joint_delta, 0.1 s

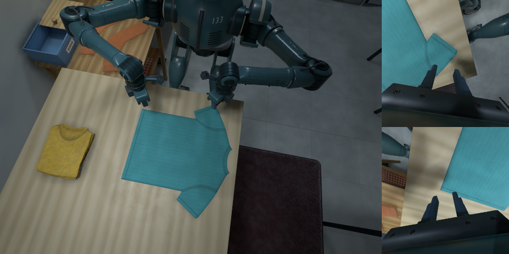R joints 105 43 -94 106 -78 93 -62, 435 -165 132, 0 0 -100, 81 58 0, 35. L joints 103 43 -90 120 -78 93 -46, 370 140 126, 0 0 -100, -84 54 0, 40. Torso joints 254. Base. Camera 771 86 884, -33 -4 -94, -23 97 4

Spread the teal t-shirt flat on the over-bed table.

R483507486500481481579500 L486486484509480480615500
